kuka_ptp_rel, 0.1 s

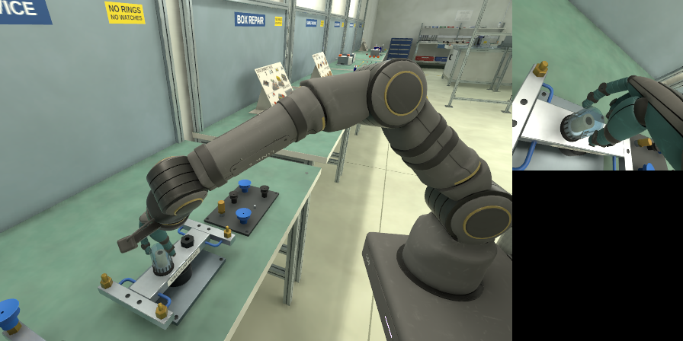R joints -1 39 23 79 123 -57 -92, 604 80 929, 0 0 -100, 75 -66 0, 12, tips -3 22 105, 29 54 105, 6 38 58. Torso joints 510. Base. Camera 374 424 1301, 12 -87 -48, -99 -13 0

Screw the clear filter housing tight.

GRIP(0.0)
SET_thumb({thumb_x 1.9, thumb_y -0.5, thumb_z 0.5})
